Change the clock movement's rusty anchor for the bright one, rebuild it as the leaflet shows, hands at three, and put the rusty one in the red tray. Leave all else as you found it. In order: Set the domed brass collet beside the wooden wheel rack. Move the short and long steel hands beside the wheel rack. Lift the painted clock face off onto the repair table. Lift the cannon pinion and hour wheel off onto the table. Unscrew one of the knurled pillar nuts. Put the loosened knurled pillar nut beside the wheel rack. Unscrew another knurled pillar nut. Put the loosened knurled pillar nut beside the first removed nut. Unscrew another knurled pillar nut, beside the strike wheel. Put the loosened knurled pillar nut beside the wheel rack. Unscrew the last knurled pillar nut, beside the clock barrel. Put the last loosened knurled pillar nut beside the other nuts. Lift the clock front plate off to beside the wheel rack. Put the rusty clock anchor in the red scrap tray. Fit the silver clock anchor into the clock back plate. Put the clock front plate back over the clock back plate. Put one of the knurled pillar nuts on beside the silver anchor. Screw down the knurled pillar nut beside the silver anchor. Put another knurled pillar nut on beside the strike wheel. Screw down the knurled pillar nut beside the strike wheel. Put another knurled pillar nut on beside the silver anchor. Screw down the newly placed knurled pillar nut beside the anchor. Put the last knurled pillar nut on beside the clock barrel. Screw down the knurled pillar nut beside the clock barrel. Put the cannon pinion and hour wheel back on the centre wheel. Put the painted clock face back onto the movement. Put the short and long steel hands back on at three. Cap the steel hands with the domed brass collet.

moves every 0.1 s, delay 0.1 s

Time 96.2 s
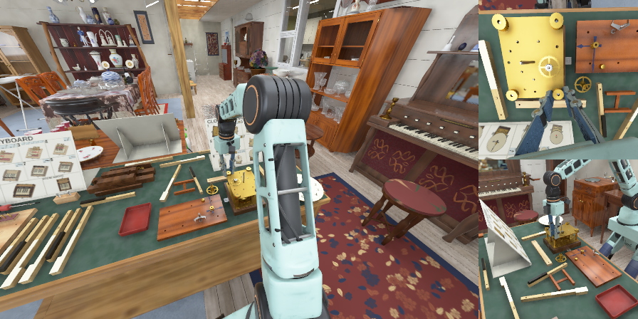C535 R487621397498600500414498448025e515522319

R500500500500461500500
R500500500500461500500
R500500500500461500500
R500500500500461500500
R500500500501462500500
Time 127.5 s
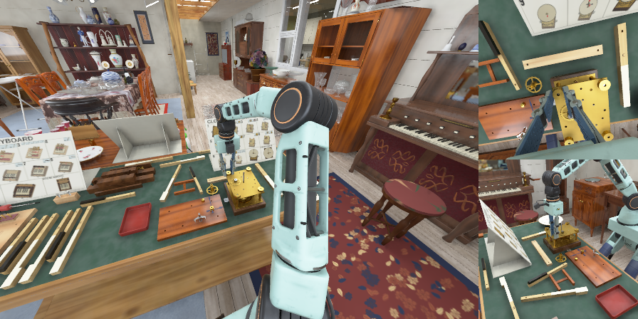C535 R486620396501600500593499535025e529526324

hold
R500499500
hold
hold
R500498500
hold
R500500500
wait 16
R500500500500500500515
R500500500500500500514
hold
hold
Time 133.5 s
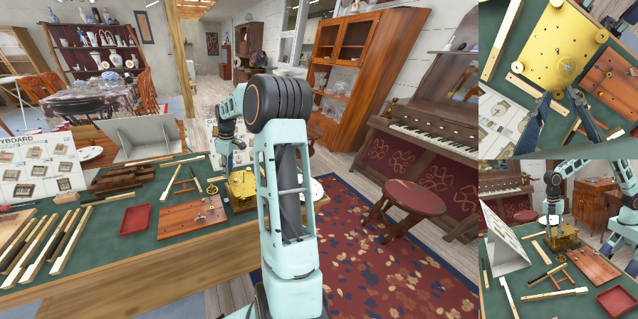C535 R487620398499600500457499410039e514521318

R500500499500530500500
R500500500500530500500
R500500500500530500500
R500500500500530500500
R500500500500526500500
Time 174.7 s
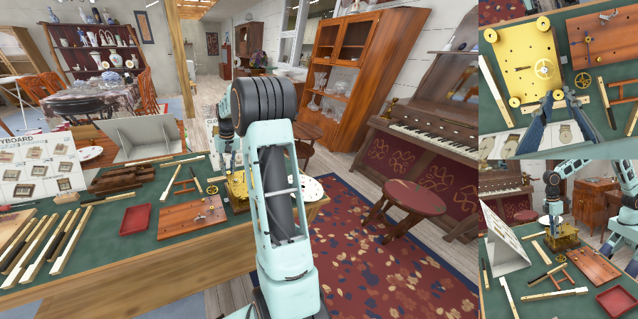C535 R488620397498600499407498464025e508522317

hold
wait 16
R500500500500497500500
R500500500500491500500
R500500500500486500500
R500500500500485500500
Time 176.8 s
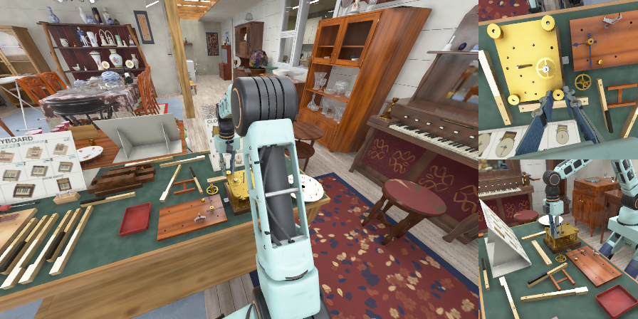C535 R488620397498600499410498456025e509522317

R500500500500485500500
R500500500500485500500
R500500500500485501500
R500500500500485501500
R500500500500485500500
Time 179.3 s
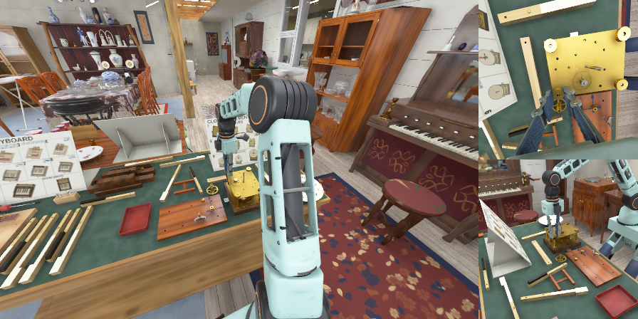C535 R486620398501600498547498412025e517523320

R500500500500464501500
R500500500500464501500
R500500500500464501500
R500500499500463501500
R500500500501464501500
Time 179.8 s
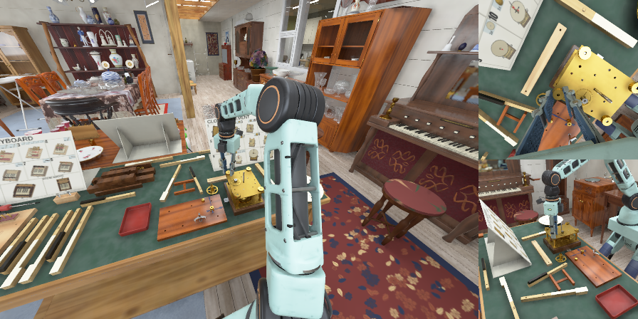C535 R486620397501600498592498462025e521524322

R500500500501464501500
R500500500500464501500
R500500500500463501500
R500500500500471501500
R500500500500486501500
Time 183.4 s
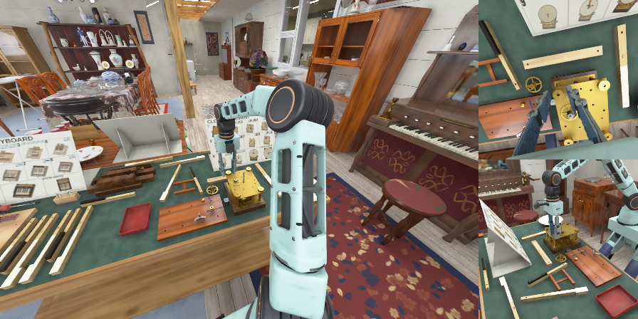C535 R486620397501600500593499536039e527525323

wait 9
R500500500500506500500
R500500500500518500500
R500500500500527500500
R500500500500530500500
R500500500500530499500
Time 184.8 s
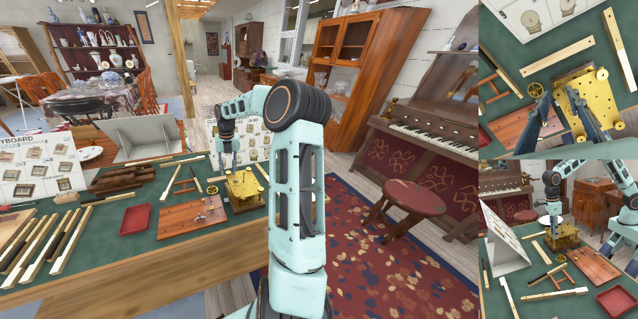C535 R486620397501600500600499507039e525525323

R500500499499530499500
R500500500500530500500
R500500500500530500500
R500500500500530500500
R500500501500530500500
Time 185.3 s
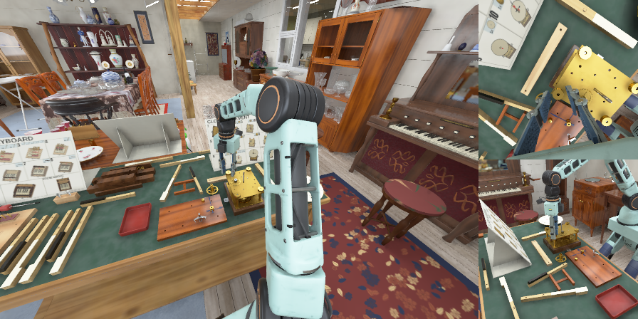C535 R486620397501600498587498451039e521524321

R500499500500530500500
R500499500499530500500
R500500499499530499500
R500501500500530499500
R499500500500530500500
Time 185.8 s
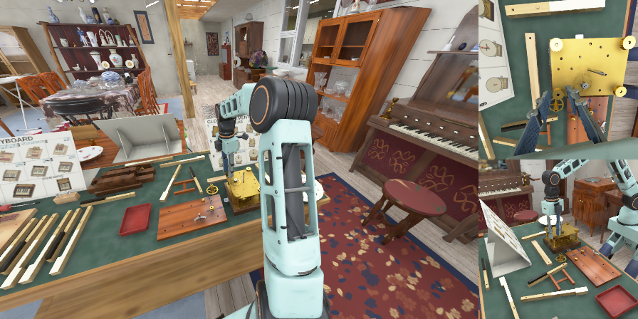C535 R486620397501600497546497411039e518523320

R500500500500531500500
R500500500500530500500
R500500499499530500500
R501500500499530499500
R500500500500530499500
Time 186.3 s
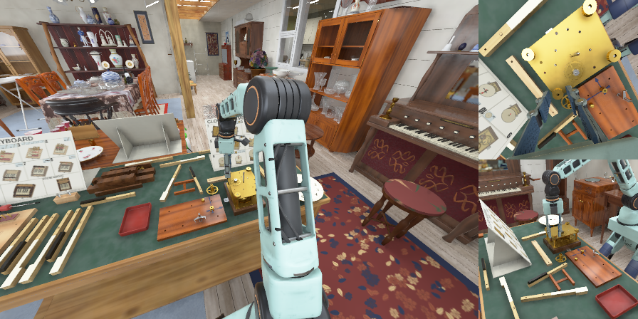C535 R487620398499600497489496401039e514522319

R500500500500530500500
R500500500500530500500
R500500501500530500500
R500500500500530500500
R500500500500530500500
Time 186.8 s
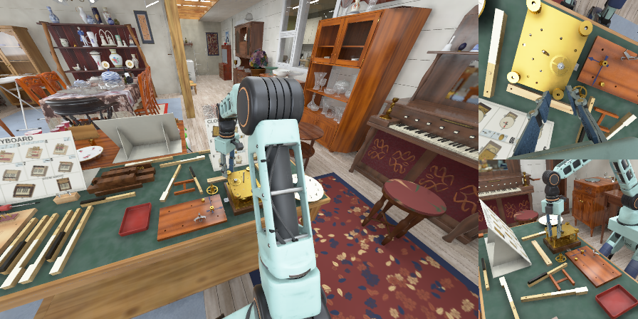C535 R487620398498600498437497423039e511522318

R500500500499530499500
R500500500499530499500
R500500500500524500500
R499500500500512500500
R500500500500503500500
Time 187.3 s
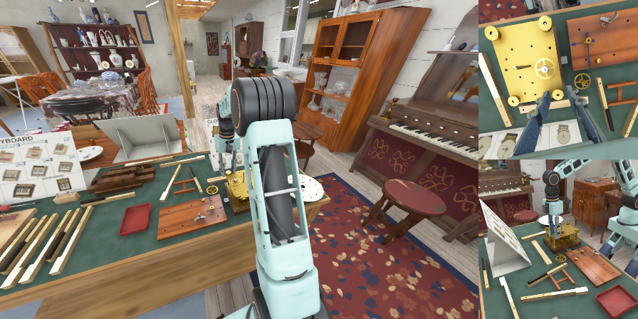C535 R487620397497600498408497461039e508522317

hold
hold
hold
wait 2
R500500500500500500461
hold
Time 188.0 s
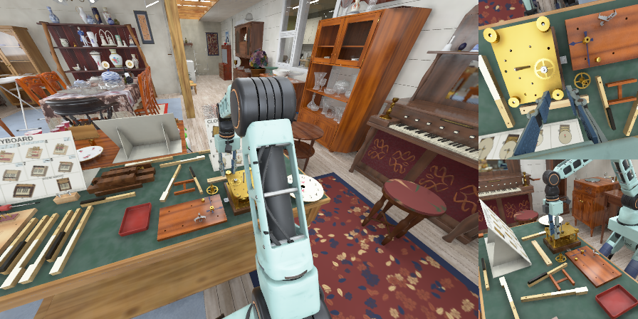C535 R487620397497600498407497464039e508522317

hold
R500500500
hold
hold
hold
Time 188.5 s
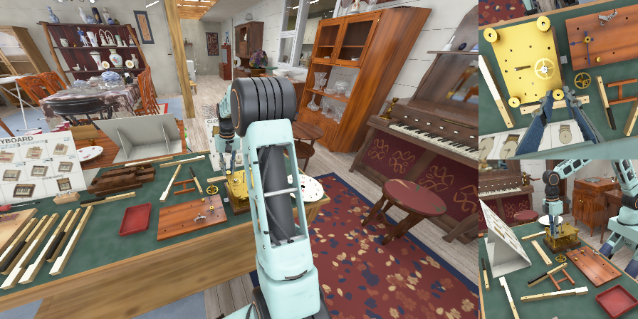C535 R488620397497600498407497464025e508522317

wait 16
R500500500500492500500
R500500500500477500500
R500500500500466501500
R500500500500461501500
R500500500501460500500
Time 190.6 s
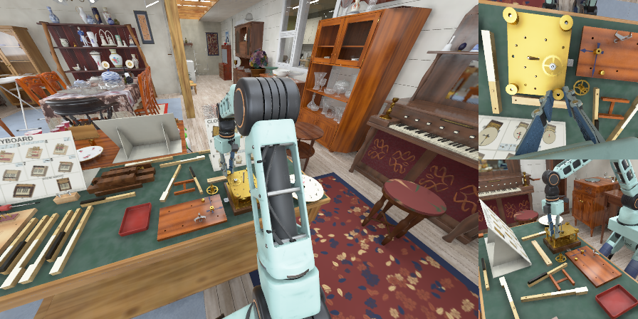C535 R487620398497600497427496431025e510522318

R500500500501462500500
R500500500500462500500
R500500500500461501500
R500500500500461501500
R500500500500461500500
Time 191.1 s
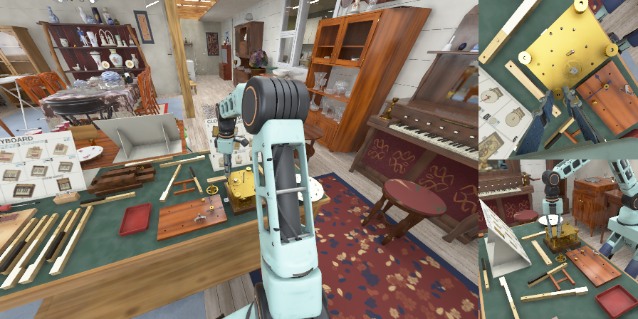C535 R487620398499600497493497400025e514522319

R500500500500462500500
R500500500500461501500
R500500500501461501500
R500500500501461500500
R500500499500461500500
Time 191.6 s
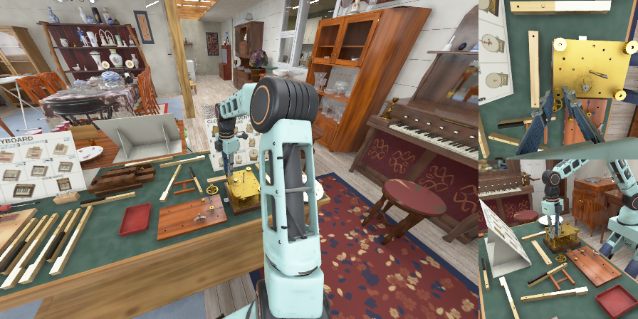C535 R486620398501600498563498422025e518523320

R500500500500461501500
R500500500500461501500
R500500500500462500500
R500500500500461500500
R500500500500461501500
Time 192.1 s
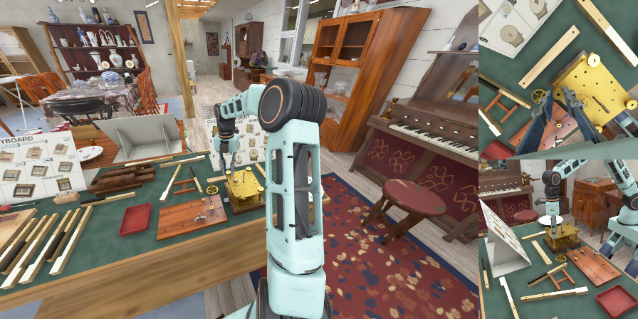C535 R486620397502600499599498486025e522524322

R500500499500461501500
R500499499501469500500
R500499500500485500500
hold
hold
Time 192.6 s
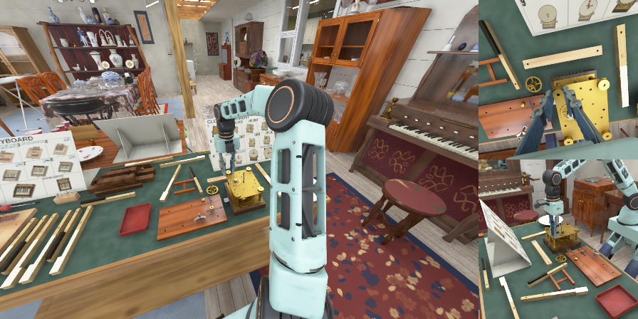C535 R486620396502600500593498536025e526525323

hold
R500500500500500500500
R500499500
hold
R500499500
R500499500
hold
R500499500
R500498500
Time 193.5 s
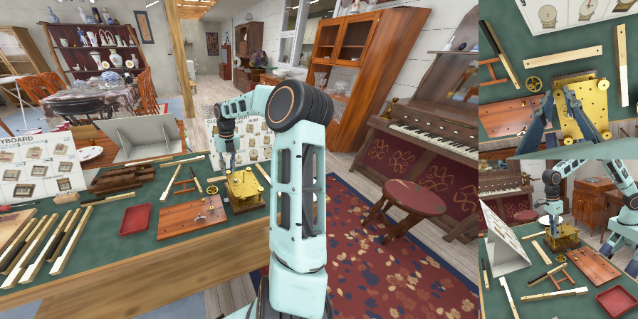C535 R486619396502600500593499536025e526525323

hold
R500499500
R500499500
hold
R500499501
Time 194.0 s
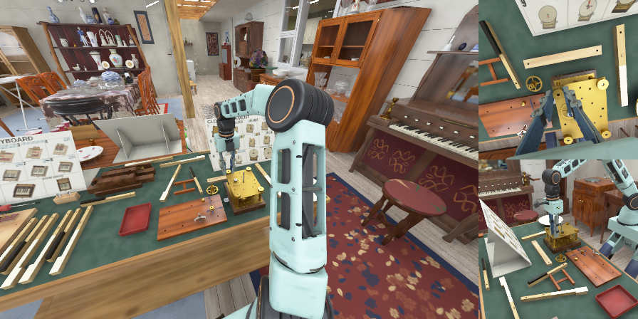C535 R486618396502600500593499536025e526525323

hold
R500500500
hold
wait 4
R500497500
R500494500
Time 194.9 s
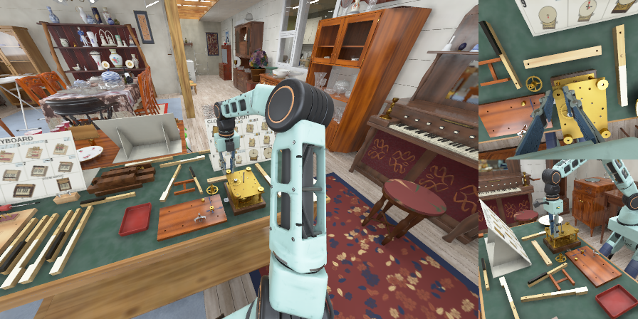C535 R486618396502600500593499536025e526525323

R500490500500501500500
R500486499500504500500
R497483498500510500500
R494482496500516500500
R487484492500519500500
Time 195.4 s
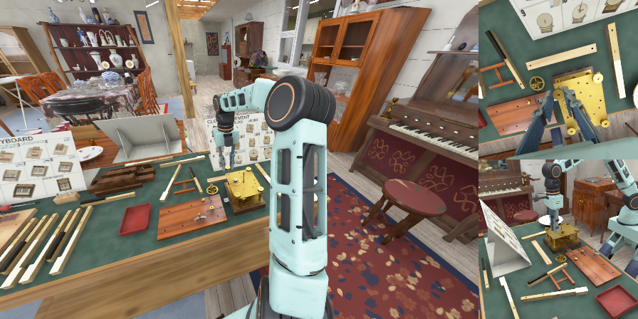C535 R485611396501600500597499526025e525523321

R479487487500519500500
R471494482500518499500
R467499480500519499500
R466502479499519500500
R466502479500518501500
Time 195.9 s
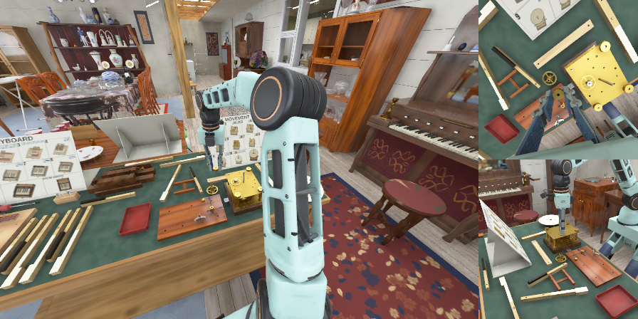C535 R471607388502600499599498490025e519520316

R465501478500518500500
R464501477500519500500
R464502477500519500500
R465502477500518500500
R465502478500519501500
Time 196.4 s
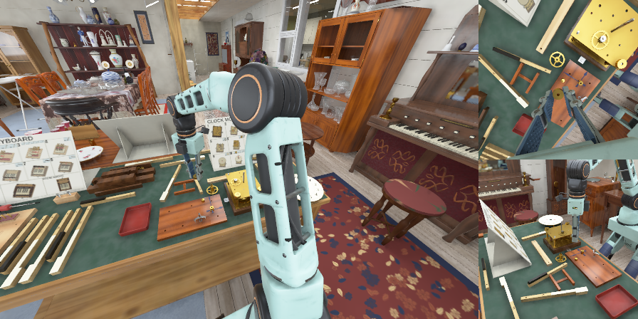C535 R451608376502600499589498455025e510518312

R465503480500519501500
R468511482500519500500
R473521484500518500500
R483530490500519501500
R492534495500519501500
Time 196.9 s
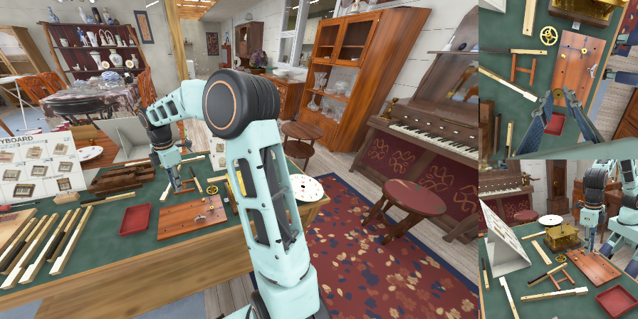C535 R435615366501600499568498427025e500519311

R499534499500518501500
R500532499500518500500
R500527500500517500500
R500523500500514500500
R500519500500508500500
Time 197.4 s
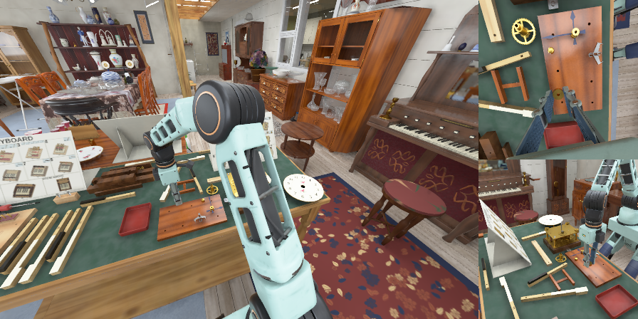C535 R434632365501600498540498408025e495523315

R500515499
R499511499
R500507500
R500503500
R500501500
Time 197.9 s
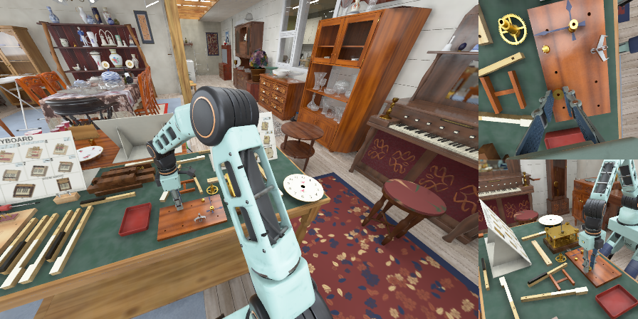C535 R434639365501600498535498406025e493525317

hold
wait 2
R500501500
R500502500
R500503499
R500502499
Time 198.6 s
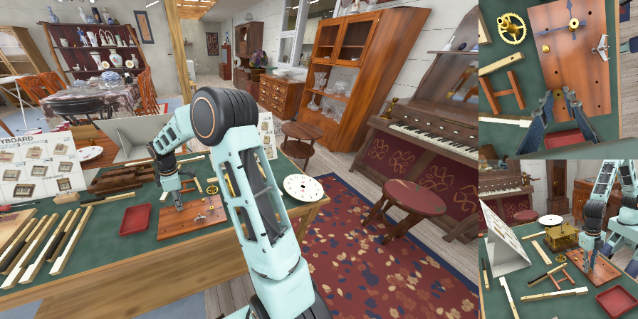C535 R434640365500600498535498406025e493526317

R500502500
R500502501
R500502501
R500502500
R500502500
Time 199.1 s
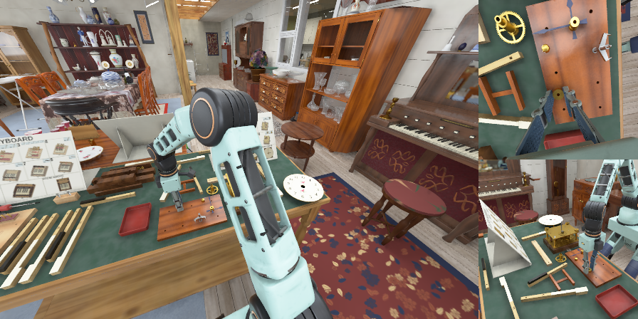C535 R434641365500600498535498407025e493526317

R500500500
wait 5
R500500500500500500517
hold
hold
hold
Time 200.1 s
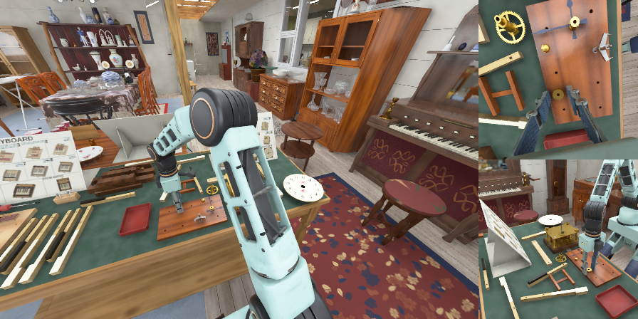C535 R434641365500600498535498406041e493526318

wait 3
R500498500
R500495500
R500491500
R500487499
R500486500
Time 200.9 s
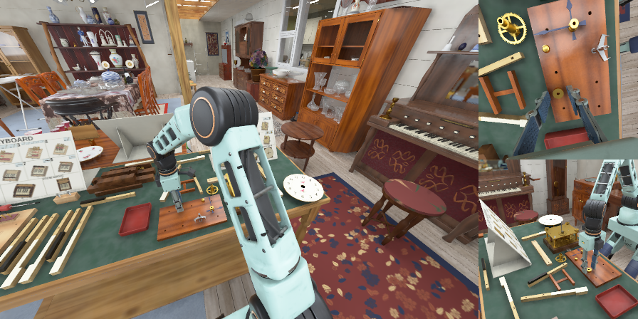C535 R434639365500600498535498407042e493525317

R500487501
R500492500
hold
R500500500
hold
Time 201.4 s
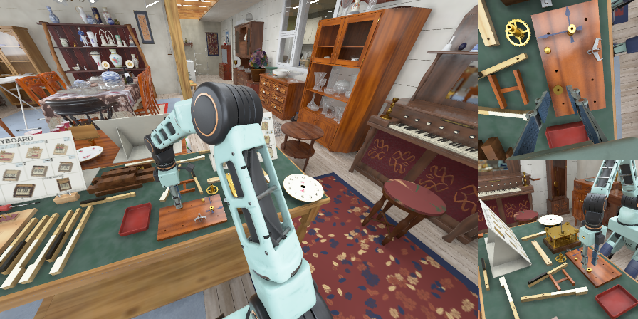C535 R434633365500600498535498407042e494524315

R500499500
R502492501500502500500
R503482501500505500500
R505473502500511500500
R507467502500516500500
R510463504500517500500
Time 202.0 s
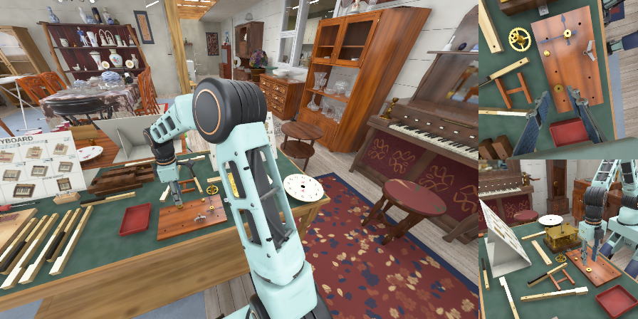C535 R435628366500600498530498405042e496521312

R514461507500518499500
R521467511500518499500
R529475515500518500500
R536485519499518500500
R538494520499518500500
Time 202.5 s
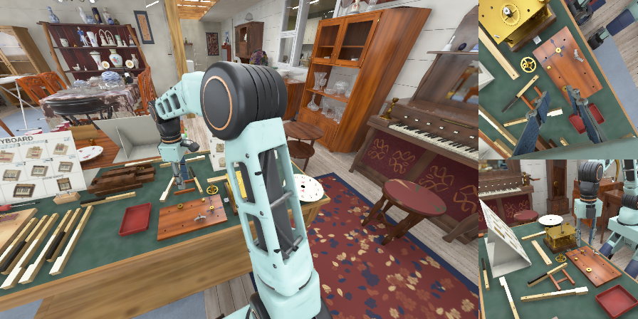C535 R444609370500600499496499400042e502516306

R539498520500518500500
R541498521500518499500
R540498522500518499500
R540499523500518500500
R540498522500518500500
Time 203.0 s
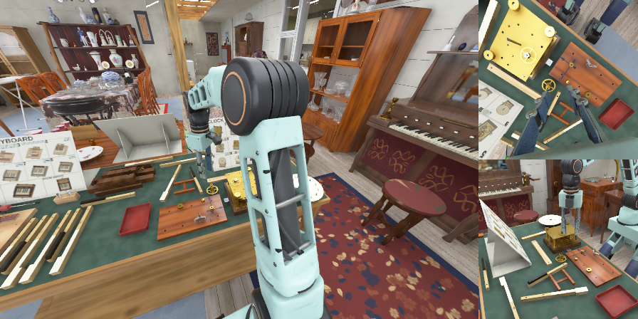C535 R468605382499600498459498409042e508515306

R541498521500518499500
R539499520500518499500
R539498521501518500500
R541498522501518500500
R540499522500518499500
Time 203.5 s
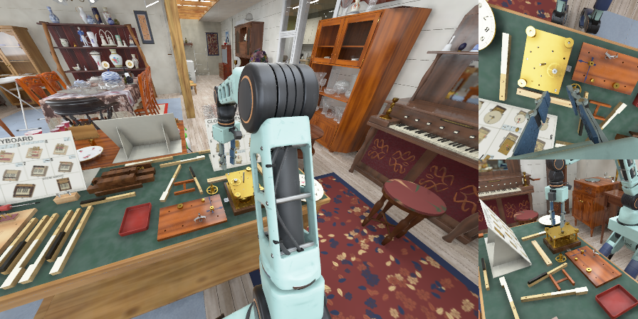C535 R490604394499600499430498429042e513517310

R540503522500518499500
R537509519500518500500
R527518514500517500500
R517525509500516499500
R506525504501510499500
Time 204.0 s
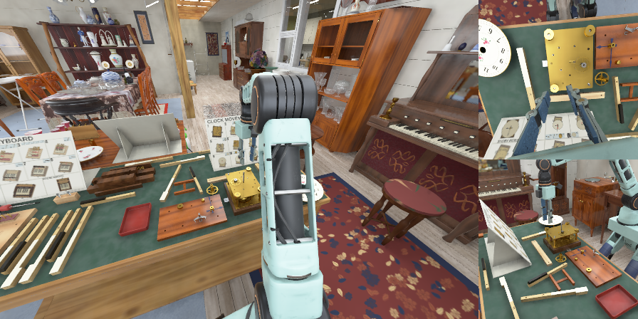C535 R511608404498600498410498457042e516522319

R502521501
R499515500
R499510501
hold
R500501500
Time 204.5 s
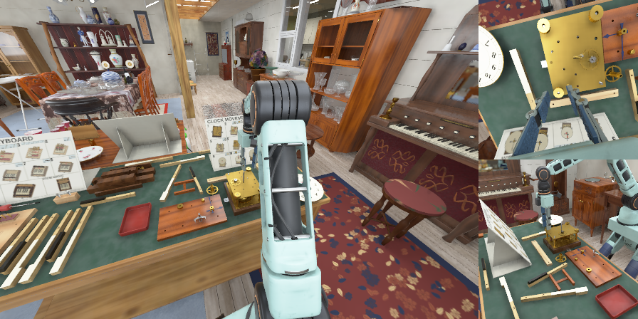C535 R512618405499600499406499465042e516524321

hold
hold
R500502500
R499504500
R499505500500500501500
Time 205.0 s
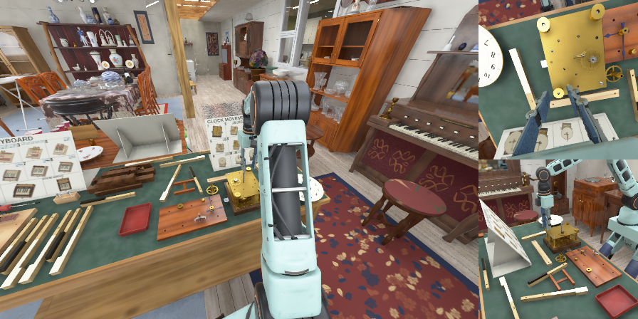C535 R512619405499600500406499465042e516524321

R499504500
hold
hold
hold
R501500500500500500460
R500500500500500500460
